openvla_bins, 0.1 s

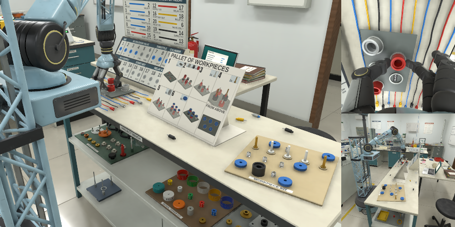R -323 -152 1624, 3 92 39, -73 29 -62, 34, tips 0 -30 176, 30 95 176, 0 27 178, -30 94 176. Base. Camera 566, -1 -91 -41

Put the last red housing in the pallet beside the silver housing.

127 128 128 126 129 126 31 128 128 128 128 128 128 128 128 128 128 128 128 128 128 128
